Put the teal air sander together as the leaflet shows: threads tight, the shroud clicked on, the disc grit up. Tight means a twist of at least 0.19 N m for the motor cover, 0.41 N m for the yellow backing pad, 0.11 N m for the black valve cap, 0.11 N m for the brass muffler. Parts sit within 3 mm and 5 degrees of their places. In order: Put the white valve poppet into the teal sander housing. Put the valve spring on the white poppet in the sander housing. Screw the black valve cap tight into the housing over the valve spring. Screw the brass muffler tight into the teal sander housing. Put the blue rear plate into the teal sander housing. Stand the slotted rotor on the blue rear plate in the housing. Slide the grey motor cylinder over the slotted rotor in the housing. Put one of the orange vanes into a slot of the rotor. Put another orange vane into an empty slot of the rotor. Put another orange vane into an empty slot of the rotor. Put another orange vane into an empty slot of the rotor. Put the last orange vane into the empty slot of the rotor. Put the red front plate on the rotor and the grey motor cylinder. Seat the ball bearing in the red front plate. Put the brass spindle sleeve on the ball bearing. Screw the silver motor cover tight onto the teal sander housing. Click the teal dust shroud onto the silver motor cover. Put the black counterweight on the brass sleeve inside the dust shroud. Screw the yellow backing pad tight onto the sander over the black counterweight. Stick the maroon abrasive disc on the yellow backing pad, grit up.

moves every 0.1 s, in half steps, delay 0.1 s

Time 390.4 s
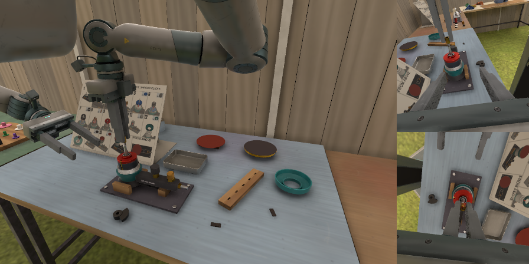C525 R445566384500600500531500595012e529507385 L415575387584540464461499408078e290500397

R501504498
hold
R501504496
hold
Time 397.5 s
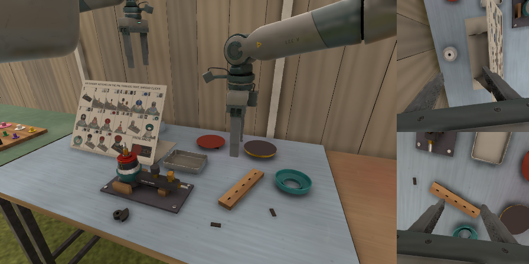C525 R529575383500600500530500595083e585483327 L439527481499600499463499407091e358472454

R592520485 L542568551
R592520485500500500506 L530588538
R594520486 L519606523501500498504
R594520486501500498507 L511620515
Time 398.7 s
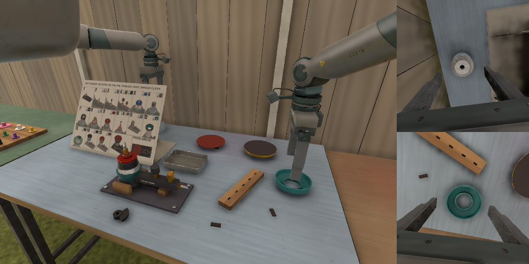C525 R569589378500600500530500596120e589477308 L448575492499600499463499407099e375493450

R513536499 L496552499
L496526499
hold
hold
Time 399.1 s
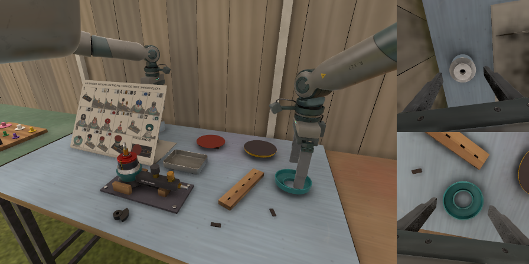C525 R571595378500600500530500595120e589480309 L448583492499600500463500407096e377497448

R496498499
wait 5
R496496500 L496498499
hold
hold
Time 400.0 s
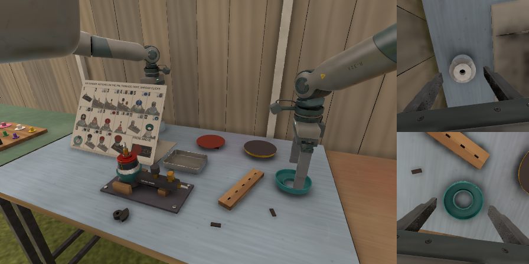C525 R571595378500600500530500595120e589480309 L448584492499600500463500407096e377497448

L496498499
R496498499
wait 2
L496500499500500500503
L496504499
L496510499500500500496
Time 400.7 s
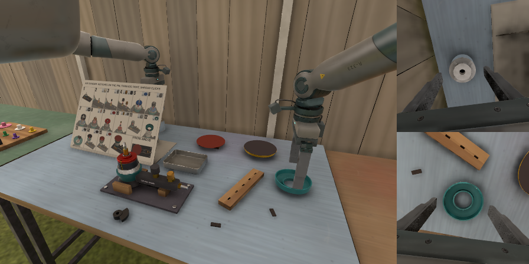C525 R571595378500600500530500595120e589480309 L448584492499600500463500407099e377497448

L496512499500500500494
L496514499
L496514499
L496514499
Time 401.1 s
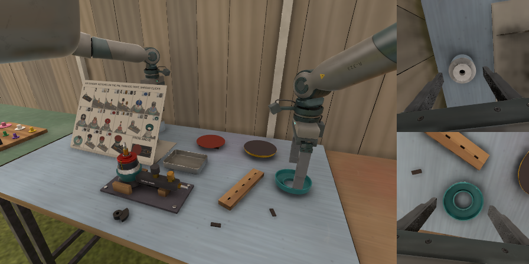C525 R571595378500600500530500595120e589480309 L448585492499600500463500407093e377498447

L496514499
L496514499
L496514499501500498497
L496514499501500498507
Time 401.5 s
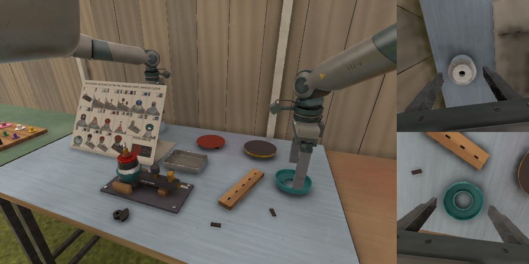C525 R571595378500600500530500595120e589480309 L447588492499600500463500407093e378499447

L496514499501500498514
L496514499
L498514499500500500494
L498514499
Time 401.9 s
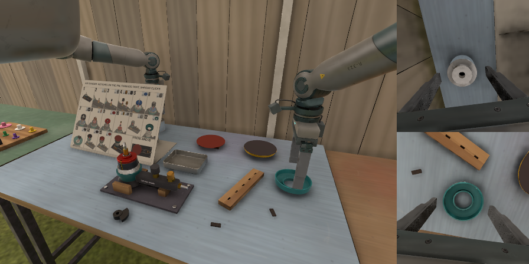C525 R571595378500600500530500595120e589480309 L447590492500600500463500407104e378501446

L498514499500500500494
L496514499
L496514500500500500495
L496514500
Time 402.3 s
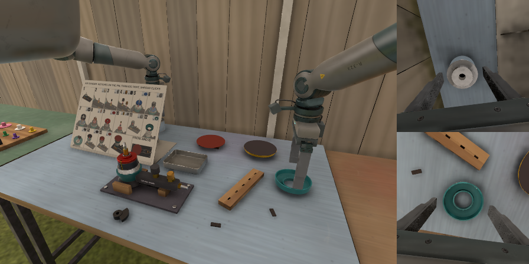C525 R571595378500600500530500595120e589480309 L447593492500600500463500407092e379502446

L498514499
L498514499
L498514499
L496514499
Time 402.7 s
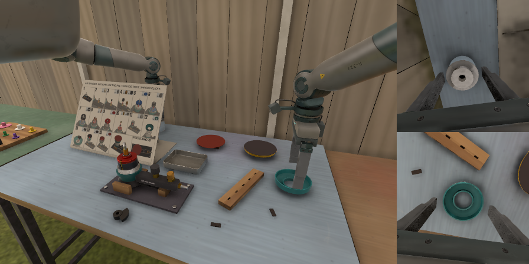C525 R571595378500600500530500595120e589480309 L447595492500600500463500407087e380503445

L496514499500500500503
L496514499
L496514499500500500496
hold
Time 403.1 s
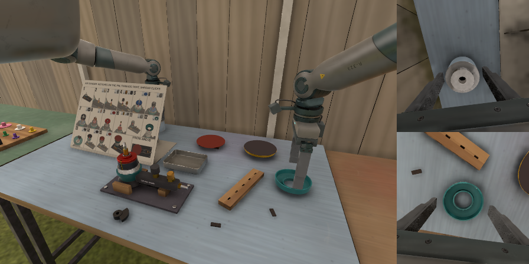C525 R571595378500600500530500595120e589480309 L447598492500600500463500407090e381504444

hold
hold
hold
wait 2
L496498500501500498494
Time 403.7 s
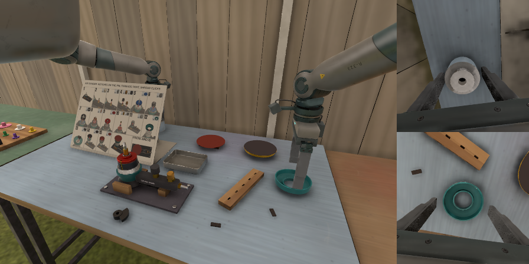C525 R571595378500600500530500595120e589480309 L447599492499600500463500407086e382505444

hold
L496498500500500500492
hold
L498498499500500500492
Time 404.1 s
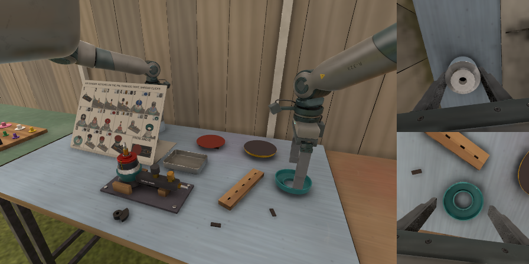C525 R571595378500600500530500595120e589480309 L447599493500600500463500407073e381505444

hold
hold
L496498499
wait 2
L496478499
L496454499
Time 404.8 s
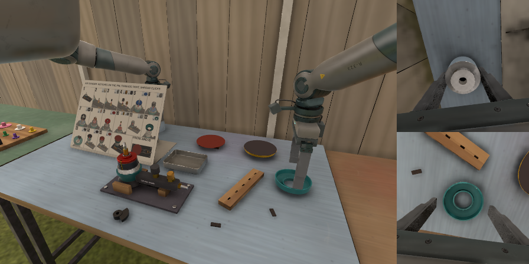C525 R571595378500600500530500595120e589480309 L447599493500600500463500407072e381505444

L496422499e479462520
L497398497
L498380495
L498374495
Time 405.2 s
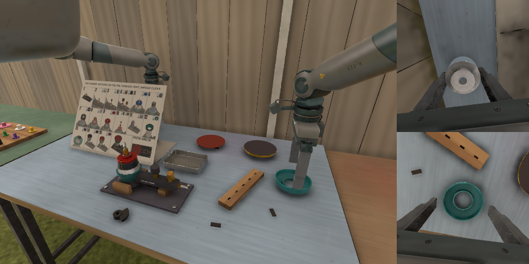C525 R571595378500600500530500595120e589480309 L447588493500600500463500407072e378501446

L498372495
L497372497e484440524
L498370495498502499500
L496372494498504499500
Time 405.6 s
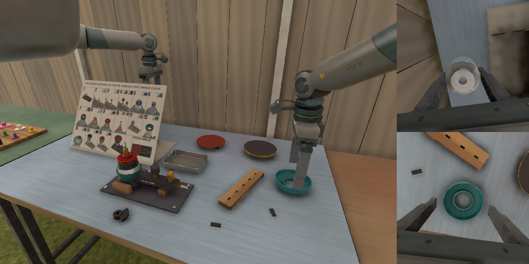C525 R571595378500600500530500595120e589480309 L447570492500600500463500407072e373493450

L496372490500506500500
L496372490500508500500
L494370487500510500500e495436517
L494372487
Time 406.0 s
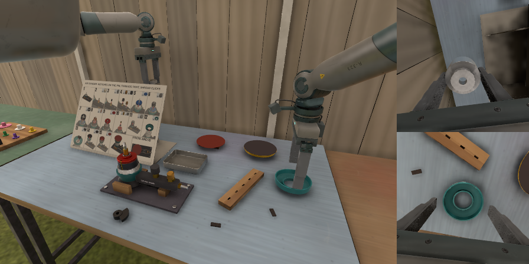C525 R571595378500600500530500595120e589480309 L447550491500600500460500408072e369484453

L495374485499508502500
L491380479499508502500
L487394469499512502500
L479410455500514500500
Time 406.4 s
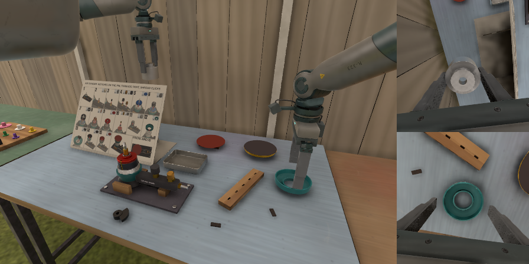C525 R571595378500600500530500595120e589480309 L446532489500600500456500410072e368474455

L472432435498518499500e464470503
L463450419498522499500
L457468401498526499500
L453478391498528499500
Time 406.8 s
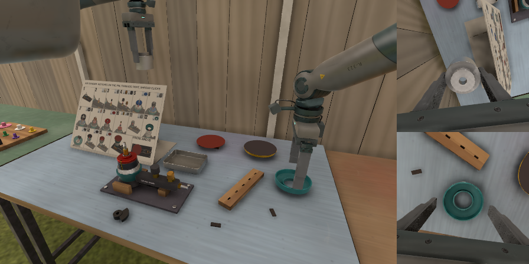C525 R571595378500600500530500595120e589481309 L442522480500600500448500415072e362469455

L451486384498528499500e439488491
L450490381497528501500e441476492
L452494382497528501500
L458502382497528501500
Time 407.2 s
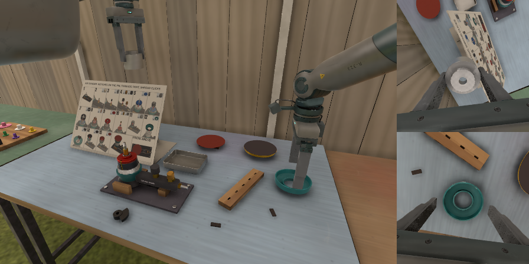C525 R571595378500600500530500595120e589481309 L436519463500600501436501423072e353468454

L469512384497530501500
L481524385497530501500
L495536388497530501500
L508544389498528499500
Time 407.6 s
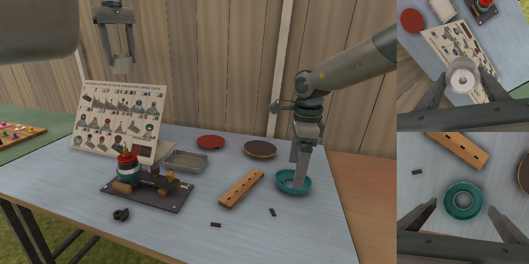C525 R571595378500600500530500595120e589481309 L431521446500600500425500434072e347467453

L516552390500528500500
L519556392500528500500
L522560390500528500500
L521562392498530499500e558548499
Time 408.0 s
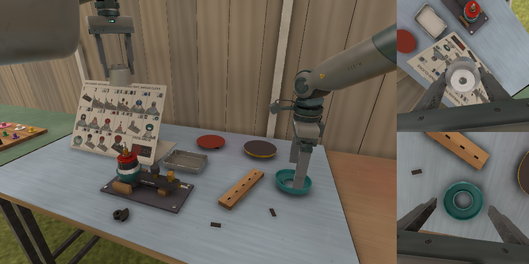C525 R571595378500600500530500595120e589481309 L434529430500600501416500446072e352473453

L521562392498530499500
L521560392498530499500
L521558392498528499500
L522556390500528500500
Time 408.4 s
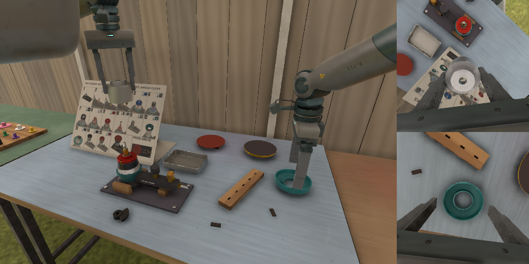C525 R571595378500600500530500595120e589481309 L438539414500600500408500460072e362481453

L524556391500530500500
L525556389500530500500
L526554390498530499500
L524554396498528499500
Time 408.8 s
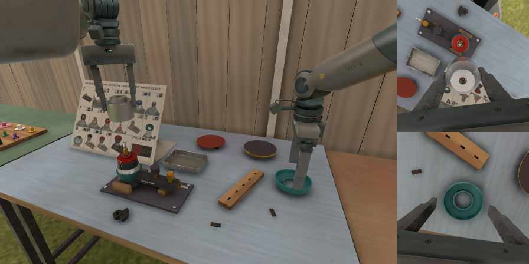C525 R571595378500600500530500595120e589481309 L442548397499600501403500474072e375490451

L518550417499524497500
L510546442501516498500
L504532467
L500518485500504500500
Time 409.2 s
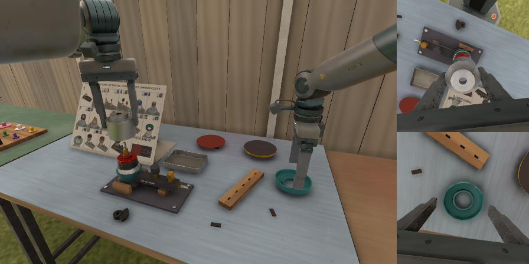C525 R571595378500600500530500595120e589481309 L445556385500600500401500486072e386500446

hold
hold
hold
hold
hold
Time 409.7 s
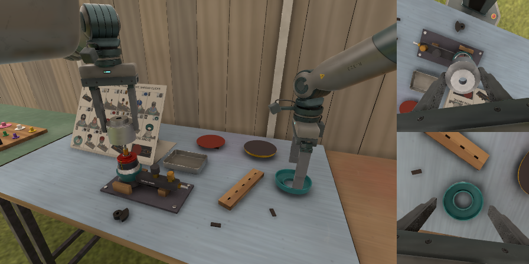C525 R571595378500600500530500595120e589481309 L445558384500600500401500487072e388502445

L500498500
L501500498
L501504498
L499508497
L498512499
L496512499e494500500
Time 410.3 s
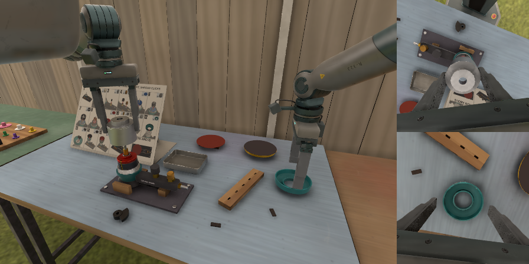C525 R571595378500600500530500595120e589481309 L446559384500600500401500487072e388502445

L496514500
L496514499
L498514499
L498512499
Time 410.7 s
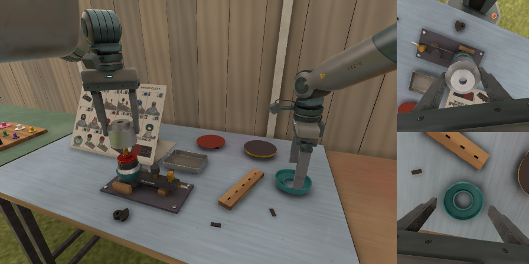C525 R571595378500600500530500595120e589480309 L445561384500600500401500487072e387503444

L498512499
L496512499
L496514499
L496514499
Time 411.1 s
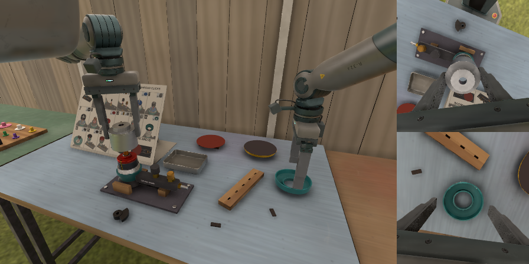C525 R571595378500600500530500595120e589480309 L446563384500600500401500487072e386504444

L496514499
L498512499
L498512499
L498512499
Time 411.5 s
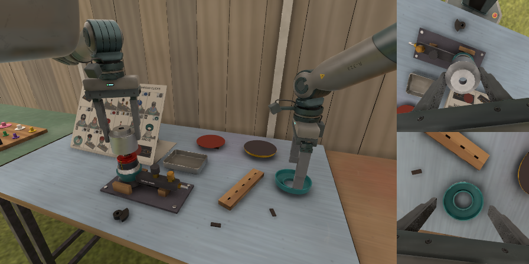C525 R571595378500600500530500595120e589480309 L445566384500600500401500487072e385506443

L496512499
L496514499
L496514499
L498514499
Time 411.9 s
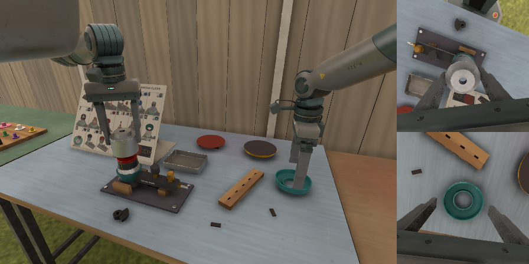C525 R571595378500600500530500595120e589480309 L446568384500600500401500487072e385507442

L498514499
L498510499
L496506499
hold
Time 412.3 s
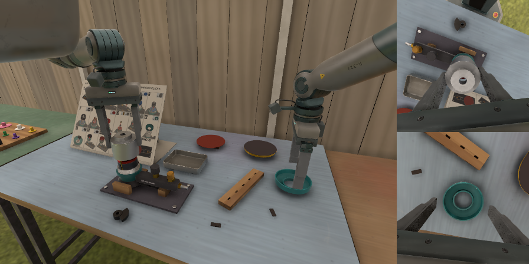C525 R571595378500600500530500595120e589480309 L446571384500600500401500487072e384508442

hold
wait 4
L498500499
L498502499
L498504499
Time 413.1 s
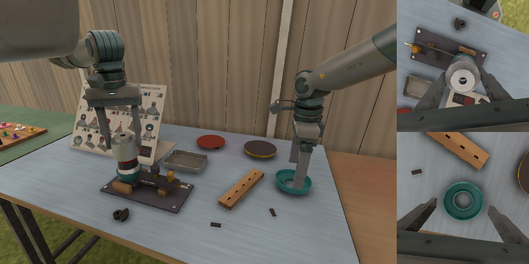C525 R571595378500600500530500595120e589480309 L445571384500600500401500487072e384508442

L496504499
L496504499
L496504499
L496504499
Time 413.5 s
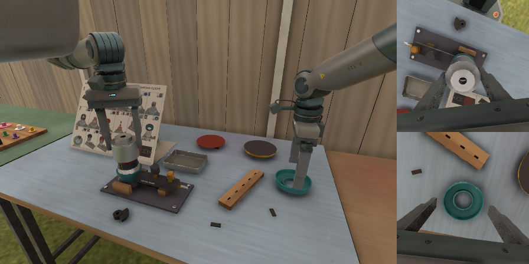C525 R571595378500600500530500595120e589480309 L445572384500600500401500487072e383509441

L496504499
L497504497
L499506497
L499508497
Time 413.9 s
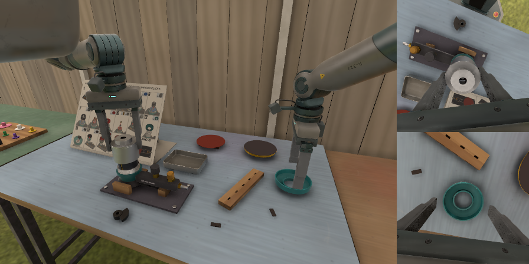C525 R571595378500600500530500595120e589480309 L445573384500600500401500487072e383509441

L498510499
L498510499
L496510499
L496508499e499498502
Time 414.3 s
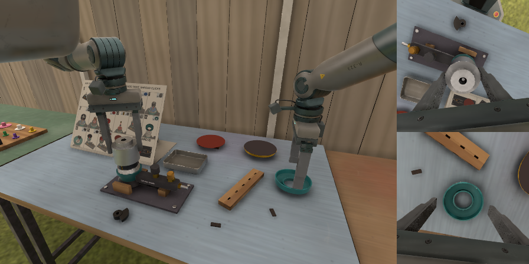C525 R571595378500600500530500595120e589480309 L446575384500600500401500487072e383510441

L496508499
L498508499
L498508499
L498506499
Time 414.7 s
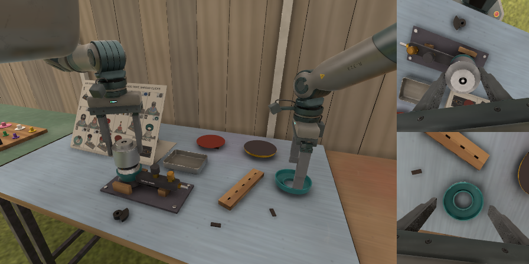C525 R571595378500600500530500595120e589480309 L445577384500600500401500487072e382510440

L498506499
L498504499
L496504499
hold
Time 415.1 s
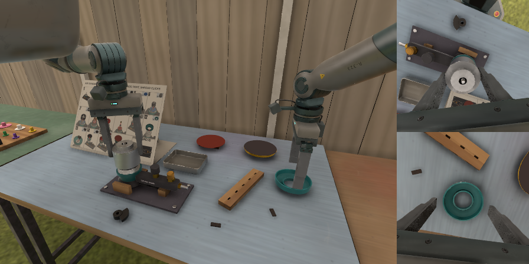C525 R571595378500600500530500595120e589480309 L445578384500600500401500487072e382511440

L496504499
hold
L498504499
hold
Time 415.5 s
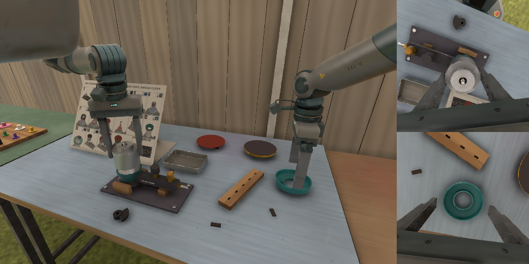C525 R571595378500600500530500595120e589480309 L445579384500600500401500487072e382511440

L498502499
L499502497
L497504497
hold
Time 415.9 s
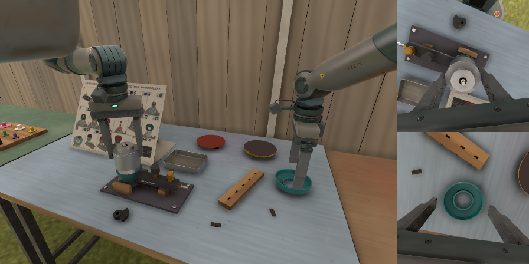C525 R571595378500600500530500595120e589480309 L445579384500600500401500487072e382512440

L496504499
hold
L498502499
L498502499
